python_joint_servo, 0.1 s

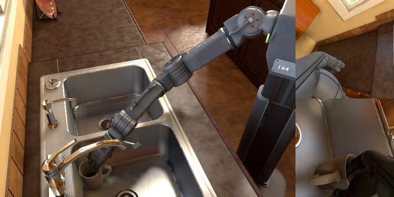R joints 34 43 -24 55 26 -47 4, 595 -536 86, -5 -33 -94, 99 -15 0, 20, tips 13 22 104, 17 54 106, 4 55 105, -10 53 102, -23 54 92. L joints 147 7 -122 77 118 -69 59, 538 -13 587, 0 0 -100, -100 0 0, 81, tips 13 10 103, 18 -89 104, 3 -90 105, -11 -90 102, -24 -88 86. Torso joints 828. Camera 1004 -115 943, -64 -35 -68, -48 88 0
right.servo_j([0.599, 0.747, -0.427, 0.956, 0.460, -0.815, 0.065])
right.gripper.move(0.020)
right.move_thumb(0.013, 0.022, 0.104)
right.move_index(0.017, 0.054, 0.106)
right.move_middle(0.004, 0.055, 0.105)
right.move_ring(-0.010, 0.053, 0.102)
right.move_little(-0.023, 0.054, 0.092)
left.servo_j([2.572, 0.126, -2.124, 1.346, 2.061, -1.196, 1.024])
left.gripper.move(0.081)
left.move_thumb(0.013, 0.010, 0.103)
left.move_index(0.018, -0.089, 0.104)
left.move_middle(0.003, -0.090, 0.105)
left.move_ring(-0.011, -0.090, 0.102)
left.move_little(-0.024, -0.088, 0.086)
torso.move(0.828)

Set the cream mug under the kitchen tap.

right.servo_j([0.599, 0.748, -0.427, 0.956, 0.462, -0.817, 0.063])
right.gripper.move(0.015)
right.move_thumb(0.013, 0.026, 0.104)
right.move_index(0.017, 0.055, 0.106)
right.move_middle(0.004, 0.051, 0.105)
right.move_ring(-0.010, 0.048, 0.102)
right.move_little(-0.023, 0.048, 0.092)
